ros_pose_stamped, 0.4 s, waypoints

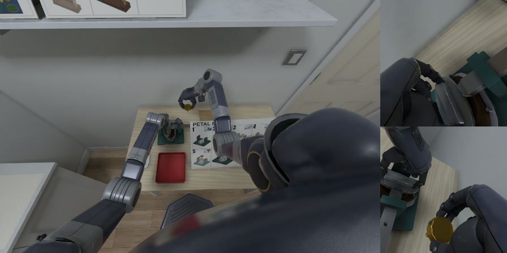R 575 -262 191, 0 0 -100, 65 76 0, 33, tips 14 23 124, 24 71 125, 6 72 125, -11 43 56, -22 41 51. L 566 -111 89, -4 3 -100, -89 45 5, 43, tips 15 -8 124, 16 -89 125, 7 -43 65, -10 -41 58, -21 -40 53. Base. Head -27 57. Camera 98 -34 788, 49 -25 -84, -46 -89 0
right_pose: {position: {x: 0.5747, y: -0.2621, z: 0.1909}, orientation: {x: 0.347, y: 0.938, z: 0.001, w: 0.000}}
right_gripper: {position: 0.0331}
right_thumb: {thumb_x: 0.0143, thumb_y: 0.0229, thumb_z: 0.1241}
right_index: {index_x: 0.0237, index_y: 0.0707, index_z: 0.1253}
right_middle: {middle_x: 0.0061, middle_y: 0.0715, middle_z: 0.1252}
right_ring: {ring_x: -0.0105, ring_y: 0.0430, ring_z: 0.0559}
right_little: {little_x: -0.0219, little_y: 0.0415, little_z: 0.0511}
left_pose: {position: {x: 0.5662, y: -0.1113, z: 0.0893}, orientation: {x: 0.525, y: -0.851, z: -0.025, w: 0.007}}
left_gripper: {position: 0.0430}
left_thumb: {thumb_x: 0.0149, thumb_y: -0.0080, thumb_z: 0.1244}
left_index: {index_x: 0.0163, index_y: -0.0887, index_z: 0.1254}
left_middle: {middle_x: 0.0067, middle_y: -0.0434, middle_z: 0.0646}
left_ring: {ring_x: -0.0096, ring_y: -0.0409, ring_z: 0.0577}
left_little: {little_x: -0.0214, little_y: -0.0404, little_z: 0.0526}
base: {forward: 0.0000, left: 0.0000, turn_left: 0.000}
head: {pan: -0.472, tilt: 0.989}

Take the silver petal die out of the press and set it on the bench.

right_pose: {position: {x: 0.5743, y: -0.2623, z: 0.1915}, orientation: {x: 0.347, y: 0.938, z: 0.001, w: 0.001}}
right_gripper: {position: 0.0188}
right_thumb: {thumb_x: 0.0180, thumb_y: 0.0531, thumb_z: 0.1139}
right_index: {index_x: 0.0224, index_y: 0.0558, index_z: 0.1214}
right_middle: {middle_x: 0.0058, middle_y: 0.0561, middle_z: 0.1196}
right_ring: {ring_x: -0.0107, ring_y: 0.0432, ring_z: 0.0555}
right_little: {little_x: -0.0211, little_y: 0.0406, little_z: 0.0520}
left_pose: {position: {x: 0.5665, y: -0.1109, z: 0.1257}, orientation: {x: 0.525, y: -0.851, z: -0.022, w: 0.008}}
left_gripper: {position: 0.0284}
left_thumb: {thumb_x: 0.0174, thumb_y: -0.0414, thumb_z: 0.1182}
left_index: {index_x: 0.0182, index_y: -0.0555, index_z: 0.1206}
left_middle: {middle_x: 0.0066, middle_y: -0.0448, middle_z: 0.0628}
left_ring: {ring_x: -0.0104, ring_y: -0.0426, ring_z: 0.0558}
left_little: {little_x: -0.0214, little_y: -0.0413, little_z: 0.0509}
base: {forward: 0.0002, left: -0.0001, turn_left: 0.000}
head: {pan: -0.468, tilt: 0.982}
